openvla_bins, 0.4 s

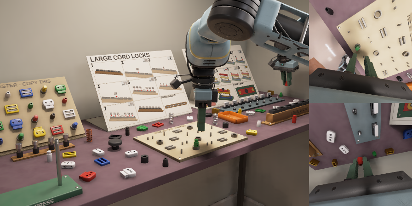R 663 -101 1664, 24 88 40, -60 -19 77, 15. L 143 69 1024, 0 97 24, 7 -24 97, 24. Base. Camera 397, 0 -97 -24

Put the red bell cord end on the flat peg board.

111 133 112 128 105 122 22 128 128 128 128 128 128 55 128 128 128
